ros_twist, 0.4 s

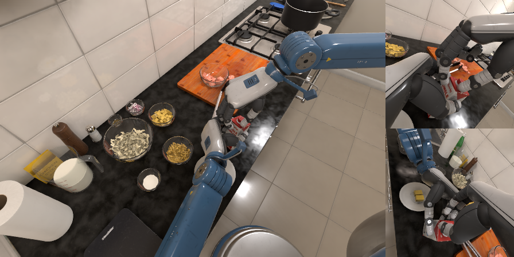R 530 171 144, -1 1 -100, -1 100 1, 25, tips 30 47 174, 33 93 178, 8 93 177, -14 58 89, -30 56 83. L 537 162 93, 41 -79 -46, -89 -46 -1, 47, tips 23 -30 177, 30 -99 179, 6 -99 179, -17 -98 172, -40 -93 155. Camera 145 383 693, 57 -8 -82, -14 -99 0

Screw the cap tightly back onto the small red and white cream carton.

right_twist: {linear: {x: 0.000, y: 0.000, z: 0.000}, angular: {x: 0.00, y: 0.00, z: 0.00}}
right_gripper: {position: 0.055}
right_thumb: {thumb_x: -0.015, thumb_y: -0.021, thumb_z: 0.001}
right_index: {index_x: 0.000, index_y: 0.003, index_z: 0.000}
right_middle: {middle_x: 0.002, middle_y: 0.003, middle_z: 0.000}
right_ring: {ring_x: 0.000, ring_y: -0.001, ring_z: 0.011}
right_little: {little_x: -0.001, little_y: 0.000, little_z: 0.003}
left_twist: {linear: {x: 0.000, y: 0.000, z: 0.000}, angular: {x: 0.00, y: 0.00, z: 0.00}}
left_gripper: {position: 0.032}
left_thumb: {thumb_x: 0.000, thumb_y: 0.000, thumb_z: 0.000}
left_index: {index_x: 0.000, index_y: 0.000, index_z: 0.000}
left_middle: {middle_x: 0.000, middle_y: 0.000, middle_z: 0.000}
left_ring: {ring_x: 0.000, ring_y: 0.000, ring_z: 0.000}
left_little: {little_x: 0.000, little_y: 0.000, little_z: 0.000}
